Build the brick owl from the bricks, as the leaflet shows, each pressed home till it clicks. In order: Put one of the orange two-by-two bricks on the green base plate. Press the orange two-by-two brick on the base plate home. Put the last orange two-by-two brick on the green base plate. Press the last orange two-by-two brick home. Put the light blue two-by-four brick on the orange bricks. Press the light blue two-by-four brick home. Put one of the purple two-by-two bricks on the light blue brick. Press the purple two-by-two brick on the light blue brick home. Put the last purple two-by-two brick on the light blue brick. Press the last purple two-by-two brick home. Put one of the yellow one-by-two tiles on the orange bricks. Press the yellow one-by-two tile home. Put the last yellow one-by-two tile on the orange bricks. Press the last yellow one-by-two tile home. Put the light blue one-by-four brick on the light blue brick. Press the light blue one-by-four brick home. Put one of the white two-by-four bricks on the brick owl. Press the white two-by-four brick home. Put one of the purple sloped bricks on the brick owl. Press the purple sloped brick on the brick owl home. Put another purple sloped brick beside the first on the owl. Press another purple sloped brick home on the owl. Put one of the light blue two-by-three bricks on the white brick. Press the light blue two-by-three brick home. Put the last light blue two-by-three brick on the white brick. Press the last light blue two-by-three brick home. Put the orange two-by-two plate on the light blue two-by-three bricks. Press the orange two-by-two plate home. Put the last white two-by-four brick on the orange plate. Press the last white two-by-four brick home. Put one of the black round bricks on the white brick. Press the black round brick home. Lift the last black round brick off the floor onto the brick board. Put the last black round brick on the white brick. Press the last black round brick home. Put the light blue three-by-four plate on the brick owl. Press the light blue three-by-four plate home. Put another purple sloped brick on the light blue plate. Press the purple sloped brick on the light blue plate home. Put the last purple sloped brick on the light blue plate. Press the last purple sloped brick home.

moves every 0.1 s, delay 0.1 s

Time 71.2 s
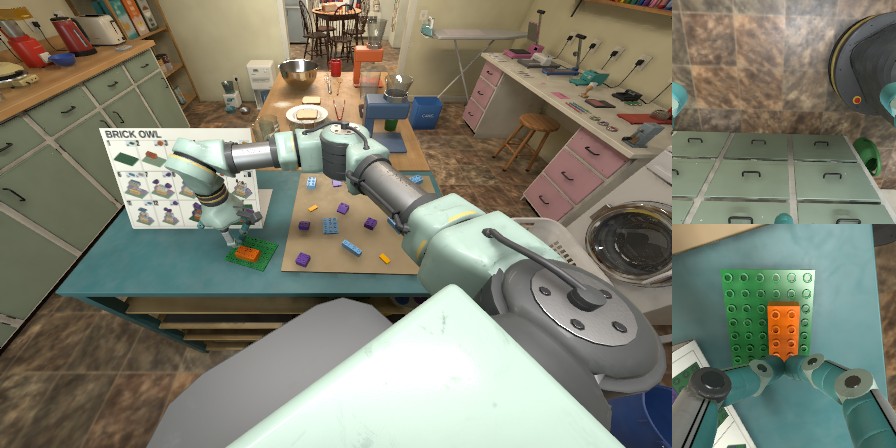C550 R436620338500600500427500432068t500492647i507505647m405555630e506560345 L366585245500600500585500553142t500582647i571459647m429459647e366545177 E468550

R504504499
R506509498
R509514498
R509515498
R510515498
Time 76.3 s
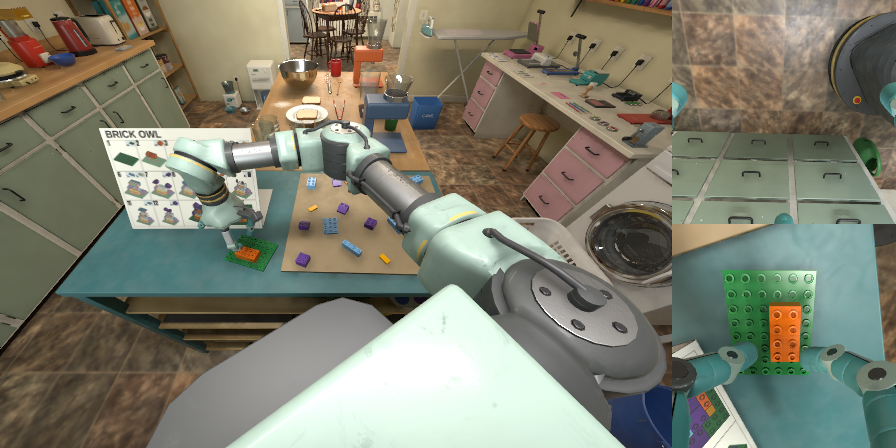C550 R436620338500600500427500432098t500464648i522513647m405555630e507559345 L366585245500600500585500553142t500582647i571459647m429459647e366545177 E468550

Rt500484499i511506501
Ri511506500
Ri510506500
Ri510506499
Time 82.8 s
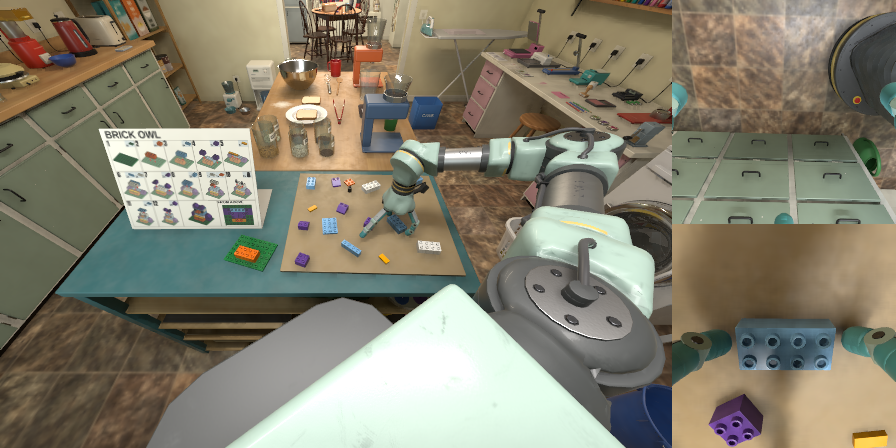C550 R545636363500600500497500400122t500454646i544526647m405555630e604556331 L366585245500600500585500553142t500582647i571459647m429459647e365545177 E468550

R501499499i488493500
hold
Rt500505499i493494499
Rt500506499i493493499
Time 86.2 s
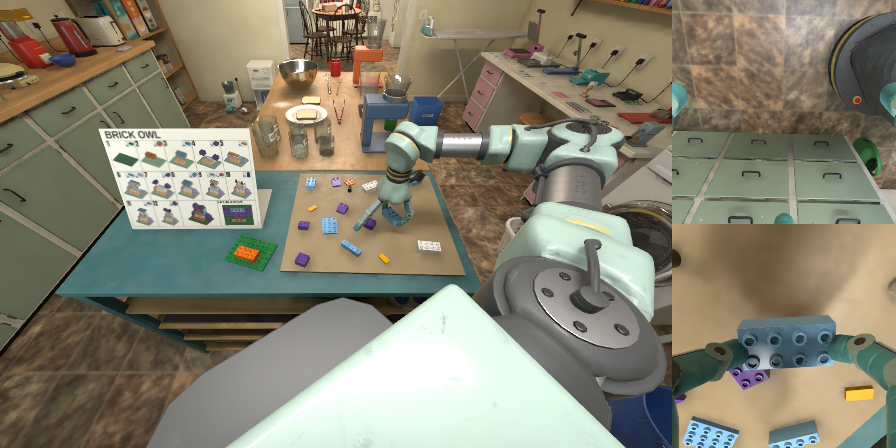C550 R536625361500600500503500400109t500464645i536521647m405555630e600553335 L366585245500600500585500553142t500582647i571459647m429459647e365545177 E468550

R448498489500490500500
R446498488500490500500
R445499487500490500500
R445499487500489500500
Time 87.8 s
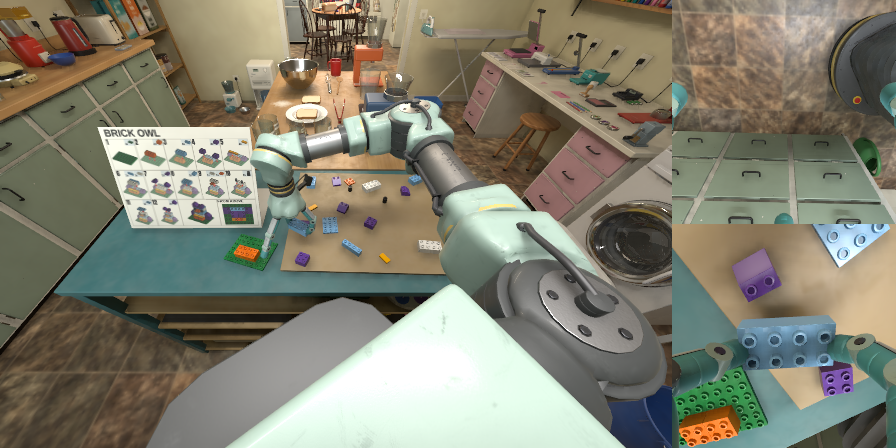C550 R465628347503600500549499413109t500464645i536521647m405555630e532558353 L366588242500600500584500554142t500582647i571459647m429459647e367549175 E468550

R445499488500489501500
R444499488500489500500
R445499489500489500500
R448500489500490500500
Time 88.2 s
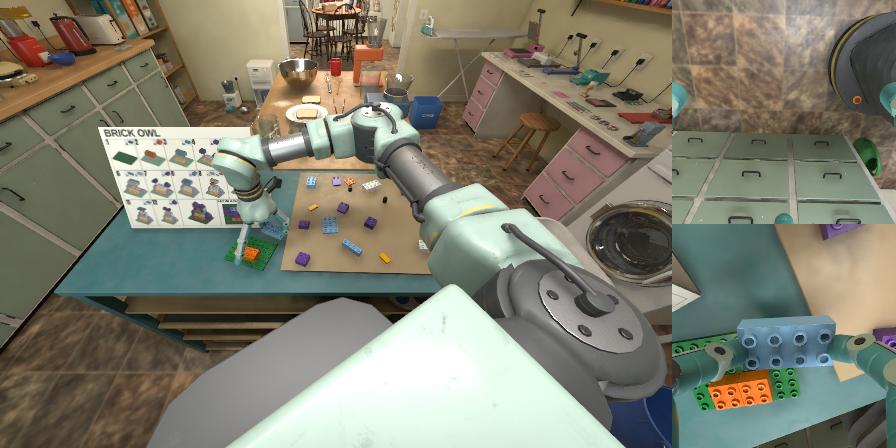C550 R447628343503600500559498419109t500464645i536521647m405555630e515558349 L366588242500600500584500554142t500582647i571459647m429459647e367549175 E468550

R458507491500492500500
R470515494500494500500
R484520496
R494520498
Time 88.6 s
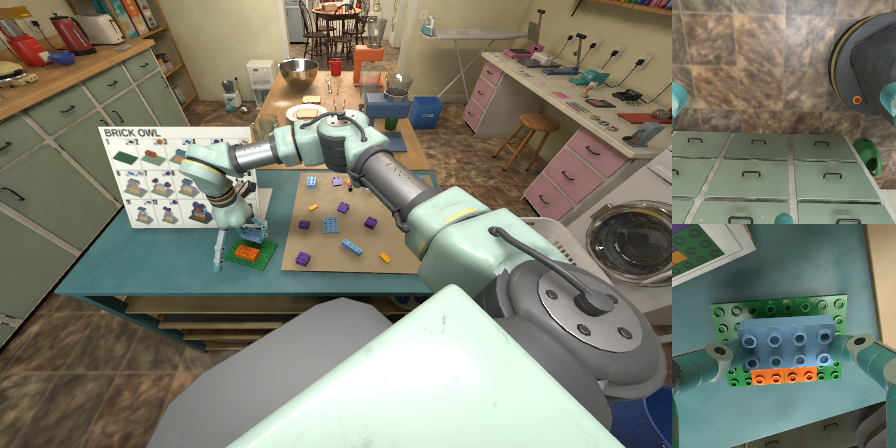C550 R436630342504600499564497423109t500464645i536521647m405555630e503558344 L365586245500600500585500553142t500582647i571459647m429459647e365547177 E468550

R499514499
hold
hold
hold
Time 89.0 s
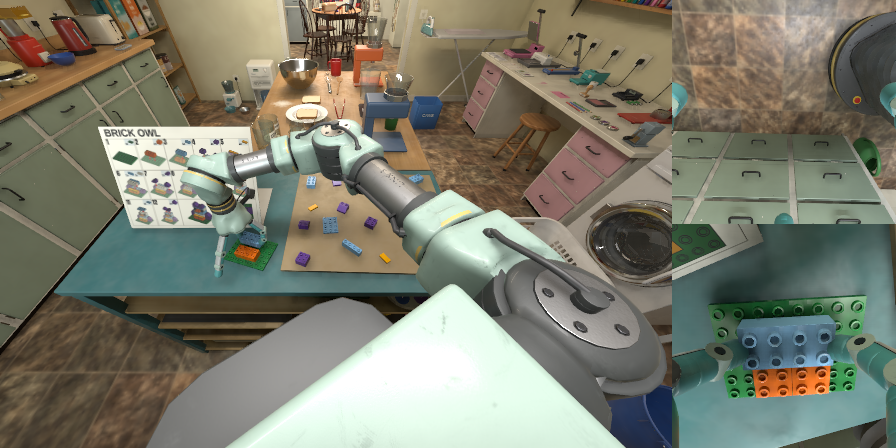C550 R435636341503600500565498424109t500464645i536521647m405555630e502563343 L366588242500600500584500554142t500582647i571459647m429459647e367548175 E468550

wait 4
R503499500
hold
hold
hold
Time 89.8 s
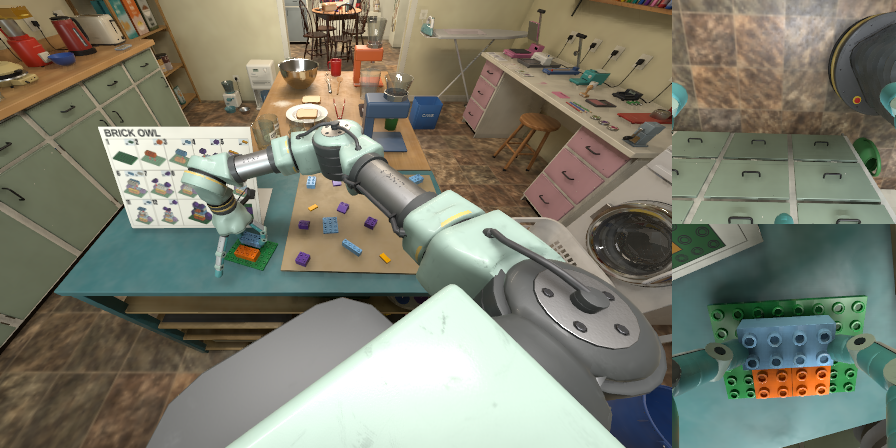C550 R435634342503600500564498423109t500464645i536521647m405555630e503561344 L365586245500600500585500553142t500582647i571459647m429459647e365547177 E468550

hold
R502500498
R502501496
R502502495
R501502495
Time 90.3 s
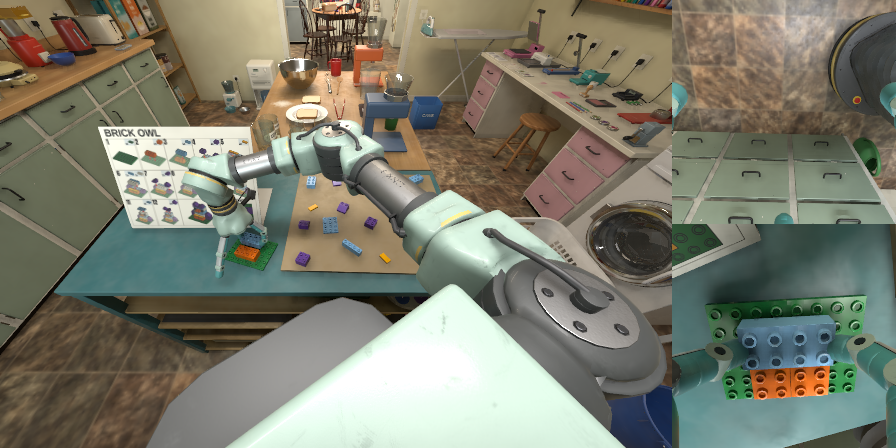C550 R435635341503600500564498423109t500464645i536521647m405555630e503561344 L365586245500600500585500553142t500582647i571459647m429459647e365547177 E468550

R501503495
R501503495
hold
hold
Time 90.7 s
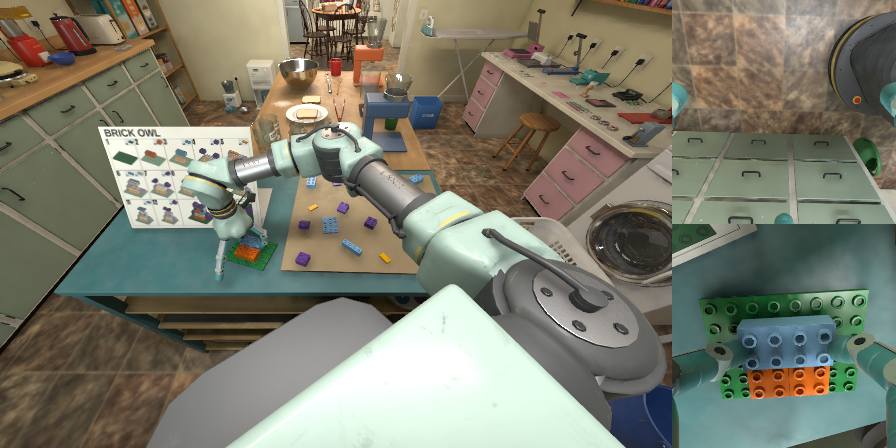C550 R435636340503600500564498423109t500464645i536521647m405555630e502562343 L365586245500600500585500553142t500582647i571459647m429459647e365547177 E468550

hold
R502499499
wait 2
R502499500
hold
R502500500
hold
R501501500
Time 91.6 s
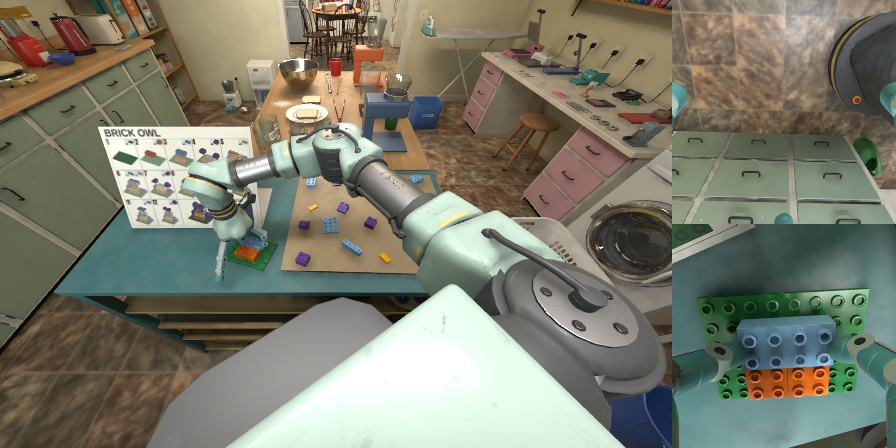C550 R435636340503600500564498423109t500464645i536521647m405555630e503562343 L365586245500600500585500553142t500582647i571459647m429459647e365547177 E468550

R501501500
R501502500
R502502499
R502503499
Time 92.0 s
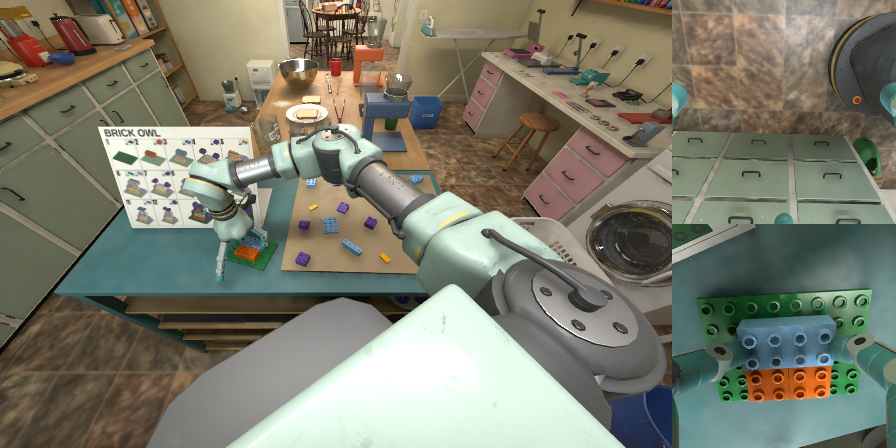C550 R435637340503600500564498423109t500464645i536521647m405555630e502563343 L365586244500600500585500553142t500582647i571459647m429459647e365547177 E468550

R502503499
R502503500499499500500
hold
hold
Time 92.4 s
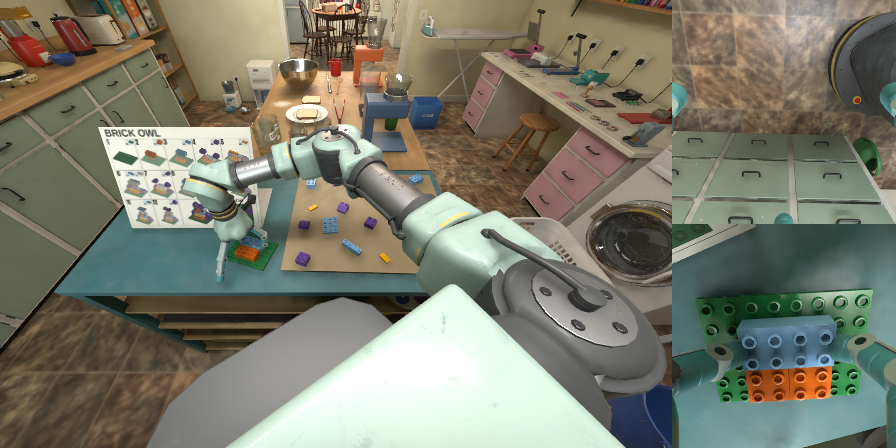C550 R435637340503600500564498423109t500464645i536521647m405555630e502563343 L364586245500600500585500553142t500582647i571459647m429459647e364547177 E468550

R502503499
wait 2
R502501499
R502499499
hold
R502499499
hold
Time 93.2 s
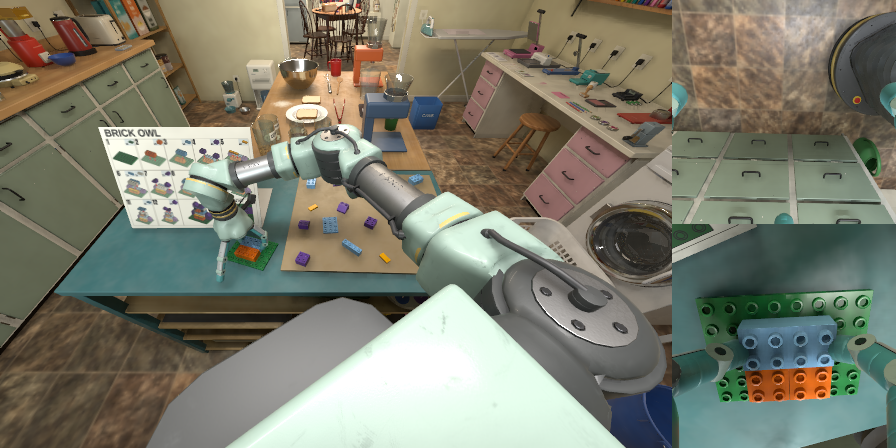C550 R435637340503600499565497424109t500465645i536522647m405555630e502563343 L364586245500600500585500553142t500582647i571459647m429459647e364547177 E468550

hold
Rt500482500i512507500
Rt500478501i515509500
R502499500t500476501i515509500
Rt500491500i507504499
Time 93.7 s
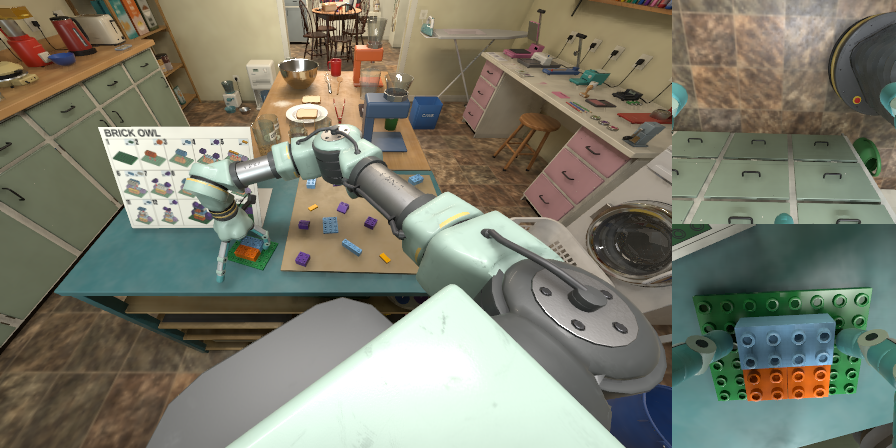C550 R435637340503600499565497424132t500443646i548529648m405555630e502563343 L365586245500600500585500553142t500582647i571459647m429459647e365547177 E468550

Rt500503500i498499499
Rt500507501i495497500
Rt500508500i496497500
Rt500506499
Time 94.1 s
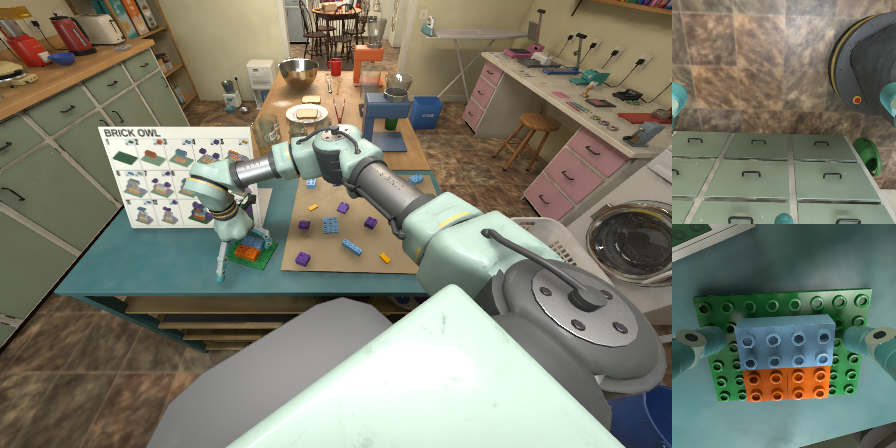C550 R435637340503600499565497424128t500448646i546527647m405555630e503563343 L365586244500600500585500553142t500582647i571459647m429459647e365547177 E468550

Rt500505499
Rt500503499
hold
Rt500499500
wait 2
R502495499
R502491499
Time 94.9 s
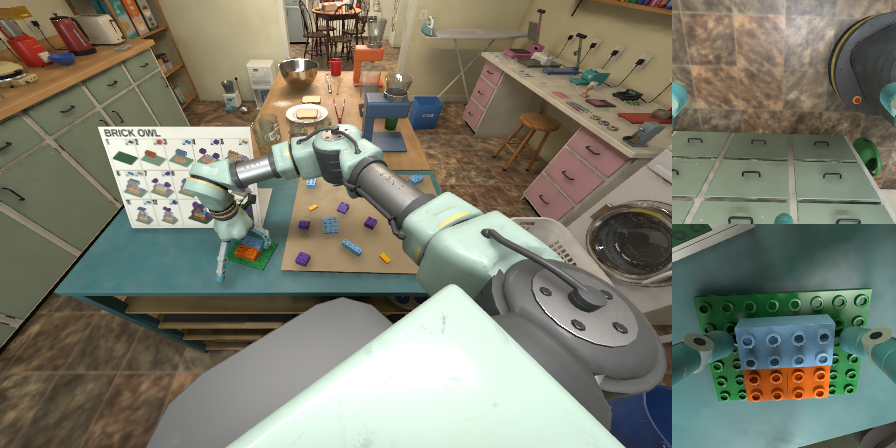C550 R435637340503600499565497424125t500452645i546526647m405555630e503563343 L365586245500600500585500553142t500582647i571459647m429459647e365547177 E468550

R501486499
R502484500
R503486504501499501500
R506488508501498502500
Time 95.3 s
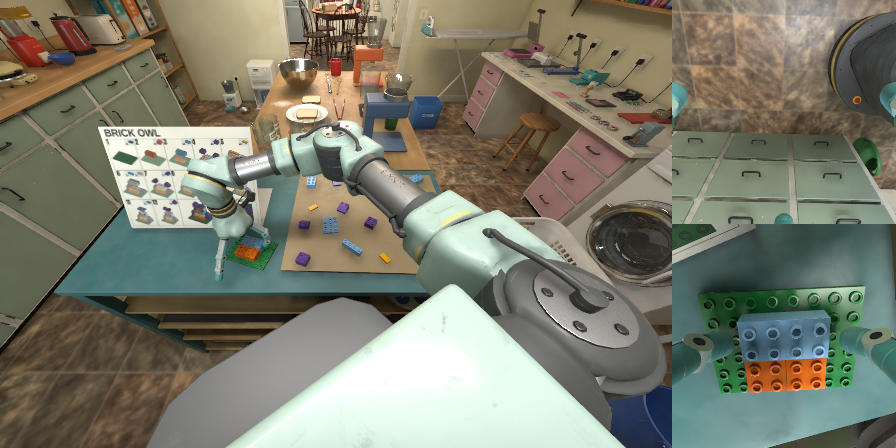C550 R435634340503600499565497424125t500452645i546526647m405555630e503560344 L365586244500600500585500553142t500582647i571459647m429459647e365547177 E468550

R508491511501496503500
R508492511500496503500
R507494509
R504496505500498501500
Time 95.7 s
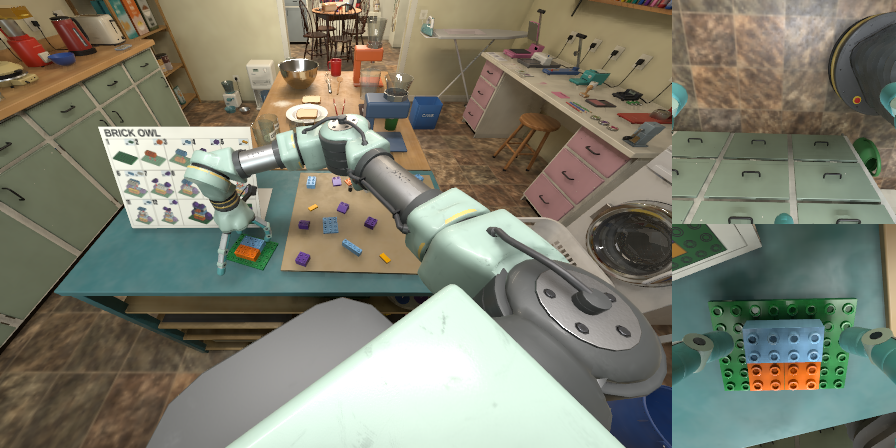C550 R437631343500600500567500426125t500452645i546526647m405555630e507559346 L365586245500600500585500553142t500582647i571459647m429459647e365547177 E468550

hold
hold
hold
hold
